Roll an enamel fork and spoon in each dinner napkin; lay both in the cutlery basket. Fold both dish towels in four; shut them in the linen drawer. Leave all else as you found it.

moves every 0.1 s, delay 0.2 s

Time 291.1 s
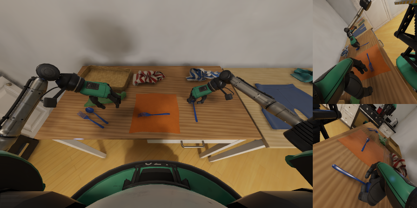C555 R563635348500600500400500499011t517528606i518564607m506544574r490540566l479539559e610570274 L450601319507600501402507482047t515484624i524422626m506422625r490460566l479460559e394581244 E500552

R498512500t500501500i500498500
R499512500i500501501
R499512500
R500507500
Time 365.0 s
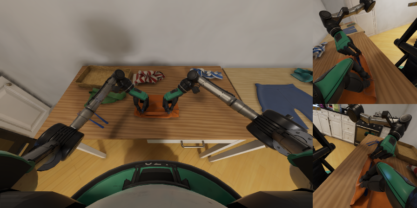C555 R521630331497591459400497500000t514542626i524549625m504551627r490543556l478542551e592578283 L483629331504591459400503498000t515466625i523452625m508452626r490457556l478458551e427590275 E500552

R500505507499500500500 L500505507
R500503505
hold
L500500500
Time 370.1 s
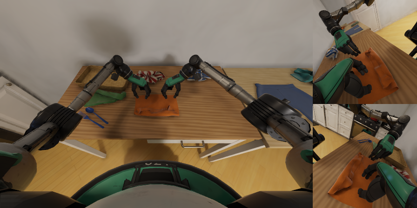C555 R524621352497597478400496499036t515521624i523573625m506573625r490540566l478539560e587571292 L481621351504597478400503498036t515479624i524427625m506427626r490460566l479461559e427578287 E500552

hold
hold
R500499499 Lt500504501i499495501m500504498
Lt500514502i497484502m499517487
Lt500525501i496474501m499527469
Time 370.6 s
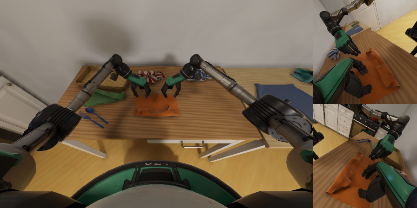C555 R524621352496598479400496499036t515521624i523573625m506573625r490540566l478539560e587571292 L481621351504598479400504498036t515479624i524427625m506427626r490460566l479461559e426579287 E500552

Lt500528498i493474497m500524460
Lt500521497i494483496m501512466
hold
Lm500501493
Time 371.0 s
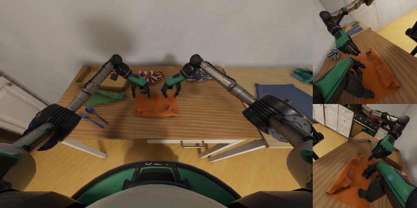C555 R524621352496598479400496499036t515521624i523573625m506573625r490540566l478539560e587571292 L481621351504598479400504498059t515501626i519401626m505454596r490460566l479461559e426579287 E500552

Lm500500495
Li504497499
Li504502501m500499498
Li504508503
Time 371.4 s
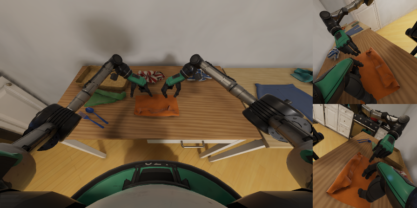C555 R524621352496598479400496499036t515521624i523573625m506573625r490540566l478539560e587571292 L481621351504598479400504498071t515512623i515394624m506457577r490460566l479461559e426579287 E500552

Li504508502
Li503508502
Li503508502
Li502508501
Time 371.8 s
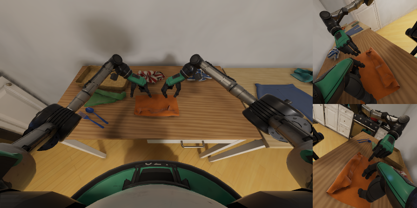C555 R524621352496598479400496499036t515521624i523573625m506573625r490540566l478539560e587571292 L481621351504598479400504498068t515512623i520402626m506456575r490460566l479461559e426579287 E500552

Li501508501
Li500508501
Li500508500
Li499508500
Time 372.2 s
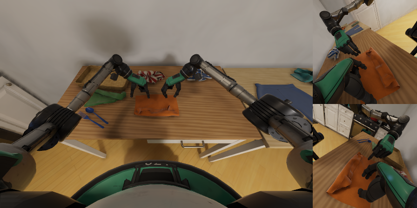C555 R524621352496598479400496499036t515521624i523573625m506573625r490540566l478539560e587571292 L481621351504598479400504498063t515513623i523412628m506456575r490460566l479461559e426579287 E500552

Li499508500
Li499508499
Li500508499
Rt500496501i500505502m500496498 Li500508499
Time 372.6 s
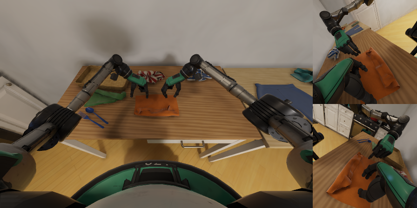C555 R524621352496598479400496499036t515521624i523573625m506573625r490540566l478539560e587571292 L481621351504598479400504498059t515513623i522422629m506456575r490460566l479461559e426579287 E500552

Rt500486502i498516502m499484488 Li500507499
Rt500475501i496525501m499472468 Li499506499
Rt500472498i493525497m500477458 Li499506499
Rt500480497i494517496m501488464 Li499505499
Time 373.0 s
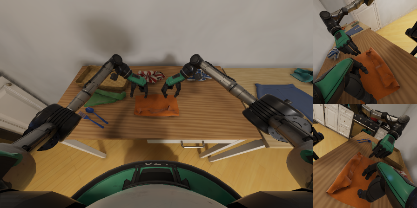C555 R524621352496598479400496499041t515517625i523579627m506567621r490540566l478539560e587571292 L481621351504598479400504498053t515513623i522432627m506456575r490460566l479461559e426579287 E500552

Rm501498481 Li500505499
Rt500496499m500500493 Li500505499
Li500504499
Rm500500499
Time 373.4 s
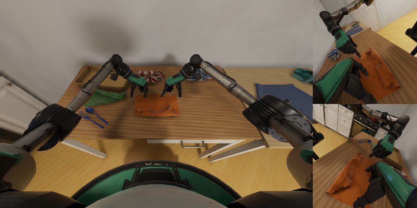C555 R524621352496598479400496499068t515489623i516601625m506543577r490540566l478539560e587571292 L481621351504598479400504498050t515513623i521439626m506456575r490460566l479461559e426579287 E500552

Ri504504499
Ri504499501 Li500501500
Ri504492502
Ri503492502
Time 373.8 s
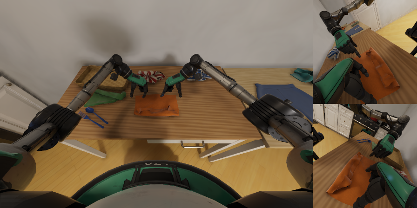C555 R524621352496598479400496499070t515488623i516601625m506544575r490540566l478539560e587571292 L481621351504598479400504498048t515513623i521442625m506456575r490460566l479461559e426579287 E500552

Ri503492502
Ri503492501
Ri502492501
Ri500492501
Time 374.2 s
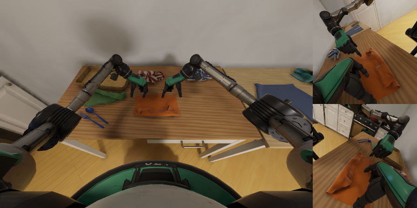C555 R524621352496598479400496499066t515488623i522593628m506544574r490540566l478539560e587571292 L481621351504598479400504498048t515513623i521443625m506456575r490460566l479461559e426579287 E500552

Ri499492500
Ri499492500
Ri500492500
Ri500492500
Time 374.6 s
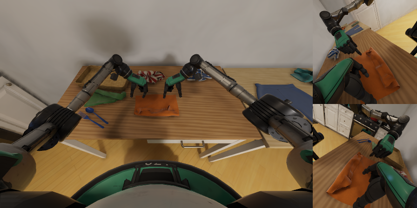C555 R524621352496598479400496499060t515488623i523583629m506544574r490540566l478539560e587571292 L481621351504598479400504498048t515513623i521443625m506456575r490460566l479461559e426579287 E500552

Ri500492499
R500501503501500500500i499492499 L500501503501500500500
R499506512505500501500i499492499 L501506511505500499500
R497511521508500501500i499492499 L502511519508500498500
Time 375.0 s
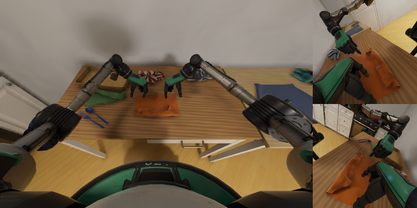C555 R524621352496598479400496499055t515488623i522572629m506544574r490540566l478539560e587571292 L481621351504598479400504498048t515513623i521443625m506456575r490460566l479461559e426579287 E500552

R497513525510501502500i499492498 L503513523510499498500
R497512526510501502500i500493498 L503512524510499498500
R498512525510500502500i500495499 L503512523510500498500
R498512522509500501500i500497499 L503512520509500498500
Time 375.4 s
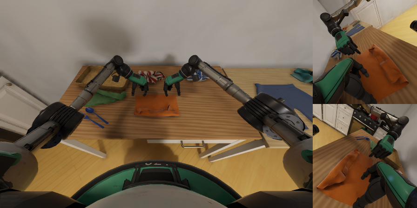C555 R523625359495599488400494499050t515488623i521562627m506544574r490540566l478539560e583571293 L482625358506599488400506498048t515513623i521443625m506456575r490460566l479461559e429578288 E500552

R499514513506500501500 L502514511506500499500
R500514505 L501515503
R500515500 L500515499
R500512499 L500513499
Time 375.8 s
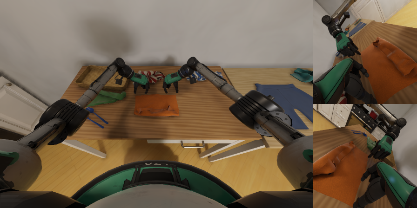C555 R522630368492600499400492499047t515488623i521557625m506544574r490540566l478539560e577571295 L483630366508600499400508499048t515513623i521443625m506456575r490460566l479461559e433577290 E500552

R500507499 L500508499
hold
R500500500
L500499500
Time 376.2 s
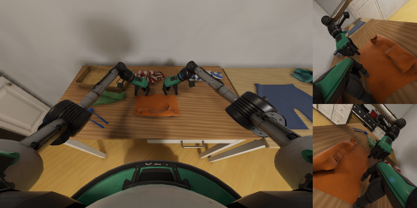C555 R522635368492600499400492499047t515488623i521557625m506544574r490540566l478539560e575572295 L483635366508600500400508499048t515513623i521443625m506456575r490460566l479461559e435578290 E500552

R500500500
R499502500 L500501500
R498504500 L500503501
R498505500 L500503501
R498504500 L499503501
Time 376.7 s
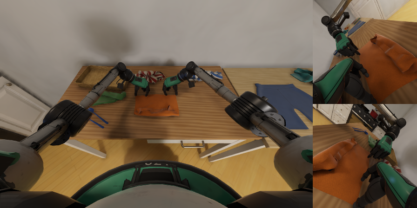C555 R522636368492600499400492499047t515488623i521557625m506544574r490540566l478539560e575572296 L483636366508600500400508499048t515513623i521443625m506456575r490460566l479461559e435578290 E500552

R498504500 L499503500
R498503499 L499503500
R499502499
hold
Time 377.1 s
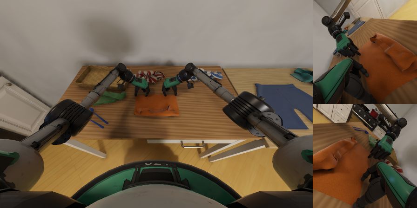C555 R521638368492600499400492499048t515487623i521557625m506544574r490540566l478539560e573572296 L483637367508600500400508499048t515513623i521443625m506456575r490460566l479461559e435578291 E500552

hold
Rt501509502i496500501 Lt501491501i496501500
Rt500510502i495498501 Lt500490501i495503500
Rt500510502i496496500 Lt500491501
Rt500508501i499493499 Lt500492501i499504500
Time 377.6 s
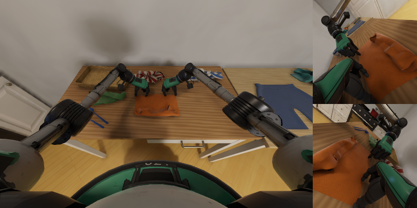C555 R521638368493600499400492499047t515489623i519557626m506544574r490540566l478539560e573572296 L482638367508600500400508499044t515509623i519443625m506456575r490460566l479461559e436578291 E500552

R499502500t501507501i501493499 Lt500492501i500504500
Rt501507501i501494499 Li500505500
Rt501507501i501495499 Lt501494500i501505499
Rt500507500 Lt501494500i501504499
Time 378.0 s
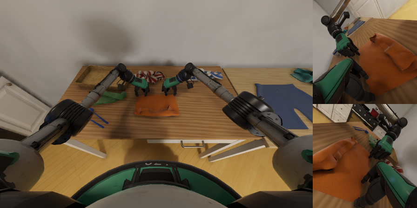C555 R521638369493600500400493499037t515495624i517550625m506543574r490540566l478539560e573572296 L482637367508600500400508499034t515500624i516448626m506456575r490460566l479461559e435577291 E500552

Lt500494500
Rt500507500 Lt500492500
Rt500508501 Lt500492500
Rt500508501 Lt500491500
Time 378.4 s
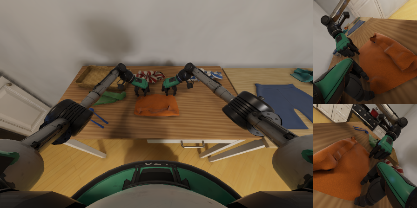C555 R521637369493600500400493499030t515499624i518545624m506543574r490540566l478539560e573572296 L482637367508600500400508499026t515496624i518452625m506456575r490460566l479461559e435577291 E500552

Rt500508501 Lt500490500
Rt500507500 Lt500490500
Lt500491500
Rt500507500 Lt500492500
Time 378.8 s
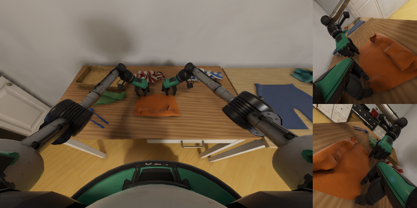C555 R521637369493600500400493499028t515501624i518545624m506543574r490540566l478539560e573572296 L482637367508600500400508499017t515486624i518452625m506456575r490460566l479461559e436577291 E500552

Rt500509500 Lt500492500
Rt500510500 Lt500492500
Lt500492500
Rt500511501 Lt500493500
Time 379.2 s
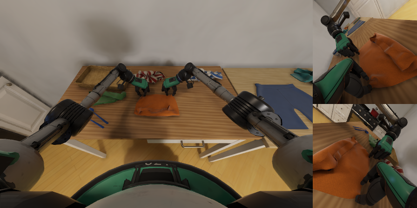C555 R521637369493600500400493499024t515505624i518545624m506543574r490540566l478539560e573572296 L482637367508600500400508499008t515478624i518452625m506456575r490460566l479461559e435578291 E500552

Rt500511501 Lt500493500
Rt500511500 Lt500493500
Rt500512500 Lt500493500
Rt500512500 Lt500493500
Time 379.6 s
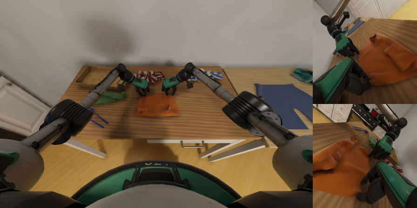C555 R521637369493600500400493499018t515511625i518545624m506543574r490540566l478539560e573572296 L482638367508600500400508499000t515470625i518452625m506456575r490460566l479461559e436578291 E500552

Rt500511500 Lt500494500
Rt500511500 Lt500493500
Rt500511499 Lt500493500
Rt500512499 Lt500492499
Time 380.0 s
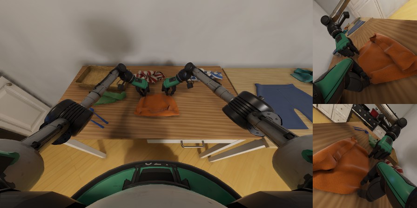C555 R521637369493600500400493499009t515520625i518545624m506543574r490540566l478539560e573572296 L482638367508600500400508499000t515463625i517452625m506456575r490460566l479461559e436578291 E500552

Rt500510499 L500501501t501491499
Rt500508500 Lt501492497i500505498m500500499
Rt500507500 Lt502487495i502512496m500500497r500500498l500499498
Rt501508499 Lt502479492i503520491r500500497l501500497
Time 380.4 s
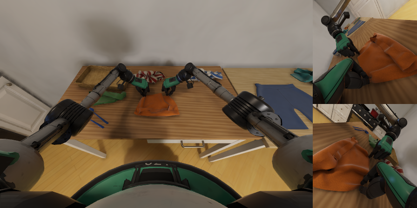C555 R521638369492600500400492499000t514530625i518545624m506543574r490540566l478539560e573572296 L482637367508600500400508499000t514460626i517449626m506456575r490460566l479461559e436577291 E500552

Rt501510499 Lt503479492i504520491m500500497l501499497
R501503500t501510499 L499500500m500500497r500500497l501499497
Rt501507498i500498499 L498500500m500500497r500500497
R502503499t501513496i501491497m500500498r500500499l501501499 L497500500m500500497l500500498
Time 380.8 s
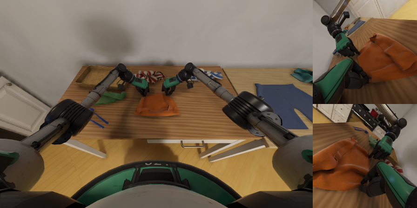C555 R521637369492600499400492499000t515533626i518547624m506543574r490540566l478539560e573572296 L482638367508600500400508499000t513458625i517450625m506456571r490460563l479461556e436577291 E500552

R503503499t502520493i503485493m500500497r500500497l501500497 L497500501m500500497r500500497l500500498
R504503499t502523492i503483492m500500497 L497500501m500500497l500500498
R504503499m500500497r500500497l501500497 L497500500m500500497r500499497l500499498
Rm500500497r500500497l501500497 Lm500500497l500499498
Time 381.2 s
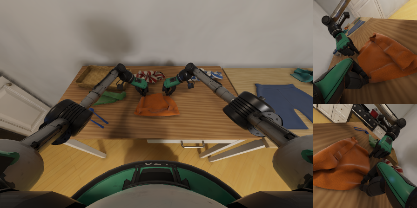C555 R522637369492600499400492499000t514535625i517548624m506544572r490540564l479539558e574572296 L481638367508600500400508499000t512458625i517450625m506456567r490460560l479460554e435578291 E500552

R504502499m500500497r500500497 L498500500r500499498
Rm500500497r500500497l500500498 Lm500499498r500499499l500499499
Rm500500497r500500497l500500498 Lr500499499
Rm500500497l500501498
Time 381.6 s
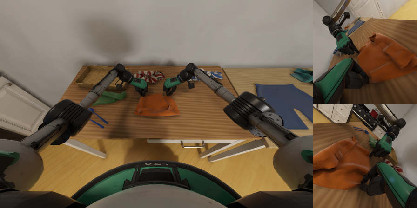C555 R523638368492600499400492499000t514536625i518548625m506544569r491540560l479539555e574572296 L480638367508600500400508499000t512458625i517450625m506456564r490459557l478459552e435578291 E500552

Rm500500497r500501498l500501498 Lr499499499
Rm500500497
Rm500501498l500501499
Rr499501499
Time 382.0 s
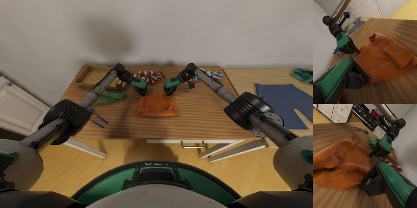C555 R523638368492600499400492499000t514536625i518548625m506544565r491540558l479540552e574572296 L480638367508600500400508499000t512458625i517450625m506455563r490458556l478458551e435577291 E500552

Rm500501499l500501499
Rr499501499l500501499
Rr500502499
R501501500 L500499500
R501498500 L500496499
R501494499 L499492498
R501492498 L499490498
R501491497 L498490498
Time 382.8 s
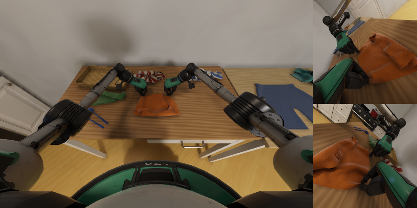C555 R523637368492600499400492499000t514536625i518548625m506545563r490543556l478542551e574572295 L480637367508600500400508499000t512458625i517450625m506455563r489458556l478458551e434578290 E500552

R500491497 L499490498
R501492498 L499491498
L500495499t504488496i502509497
Lm500500501r500500501l501501501
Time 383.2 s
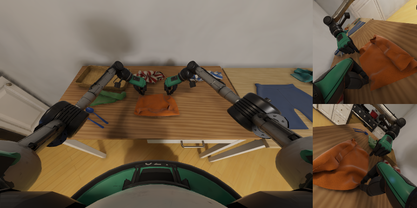C555 R523634367492600499400492499000t514536625i518548625m506545563r490543556l478542551e577572295 L480633366508600500400508499000t512458625i517450625m506455563r489458556l478458551e432578289 E500552

Lt504490497m500501502r500500502l501501502
Lt503493498i500506498m500501504r500501503l501501503
Lt503494498i500505498m500501505r500501504l500501503
Lt502493498m500500505r500501504l500501503
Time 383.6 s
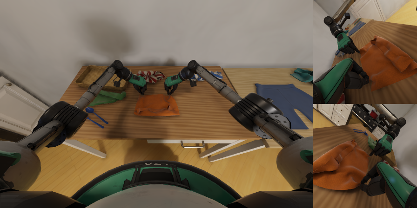C555 R523633367492600499400492499000t514536625i518548625m506545563r490543556l478542551e578572294 L480632366508600500400508499000t513458625i518449625m506455564r490458557l479459552e431578289 E500552

Lt502494498i500503499m500500504r500501503l500501503
Lt502497499i499499500m500500504r500501503l501501503
Lm500500503r500501503l501500503
Lt502496499m500500503r500500503
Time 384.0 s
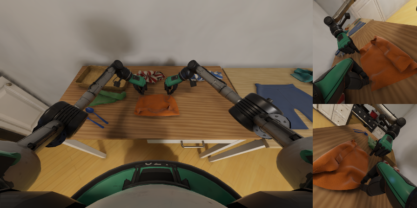C555 R523633367492600499400492499000t514536625i518548625m506545563r490543556l478542551e578572294 L480632366508600500400508499000t513460625i517451625m506456570r490459562l478460556e431578289 E500552

hold
Ll500500501
Lr500500501
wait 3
Lt506503499i501496501
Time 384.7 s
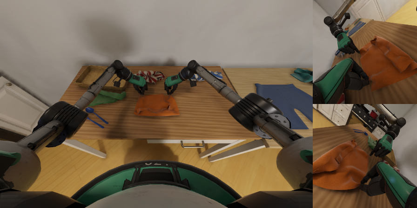C555 R523633367492600499400492499000t514536625i518548625m506545563r490543556l478542551e578572294 L480632366508600500400508499000t513461625i517451625m506456574r490460566l479461559e431578289 E500552

Lt508504499
Lt507512502
Lt504519502i501496501
Lt503519502
Lt502518500i501497501
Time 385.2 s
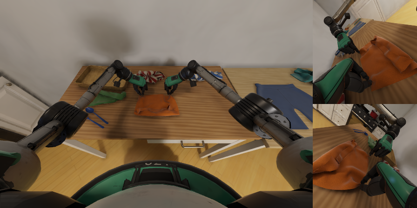C555 R523633367492600499400492499000t514536625i518548625m506545563r490543556l478542551e578572294 L480632366508600500400508499001t520469626i518451625m506456574r490460566l479461559e431578289 E500552

Lt500518499
Lt499517498i501497501
Lt498514498i501497501
Lt499510499i501497501
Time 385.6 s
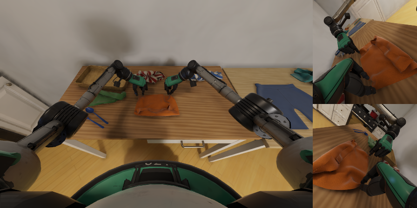C555 R523633367492600499400492499000t514536625i518548625m506545563r490543556l478542551e578572294 L480632366508600500400508499024t522493627i519450625m506456574r490460566l479461559e431578289 E500552

Lt499507499i501497501
Lt500507499i501497501
Lt499508498i500497501
Li500497501
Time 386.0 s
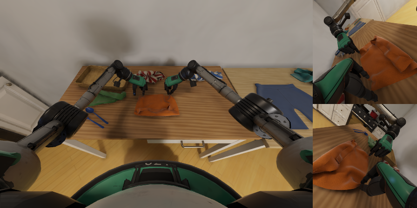C555 R523633367492600499400492499000t514536625i518548625m506545563r490543556l478542551e578572294 L480632366508600500400508499039t520506625i521447626m506456574r490460566l479461559e431578289 E500552

L504501498500501501500i500497501
L508503497500503501500i500497501
L510504496500504501500i500497501
L510504496500504501500i500497501
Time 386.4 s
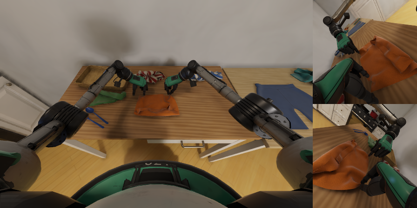C555 R523633367492600499400492499000t514536625i518548625m506545563r490543556l478542551e578572294 L481632365507600500400507500048t519513623i521444627m506456574r490460566l479461559e432578289 E500552

L510503496500505501500i500497501
L511503496500505501500i500497501
L511503496500504501500i500497501
L509503496500504501500i500497501
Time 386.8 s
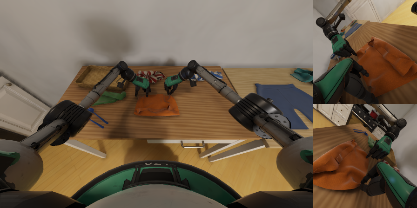C555 R523633367492600499400492499000t514536625i518548625m506545563r490543556l478542551e578572294 L485634364506600499400506507050t519513623i521440628m506456574r490460566l479461559e435578290 E500552

L506502497i501497500
Li501497500
Li501497500
Li500501500
